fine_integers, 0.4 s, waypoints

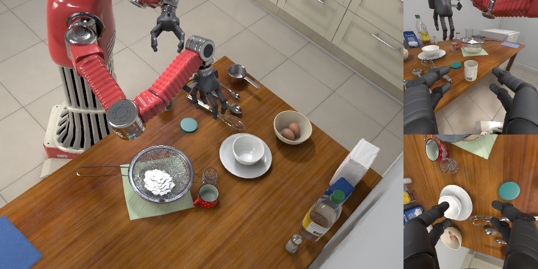R 510 -386 947, 24 -29 -93, -59 71 -38, 78, tips 19 -47 147, 18 47 147, -18 47 146, -18 -47 146. L 349 -61 914, 3 -97 -24, -100 -3 0, 78, tips 18 47 146, 18 -47 147, -18 -47 146, -18 47 147. Camera 353 -1305 2120, 9 56 -82, 99 -1 10
50973,-38568,94735,-10097,27848,-5451,7842,1853,-4728,14651,1842,4714,14665,-1842,4730,14632,-1842,-4722,14625,34891,-6139,91391,14099,-13713,11007,7844,1846,4742,14629,1842,-4702,14656,-1842,-4746,14645,-1842,4699,14665

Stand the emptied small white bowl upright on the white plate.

done
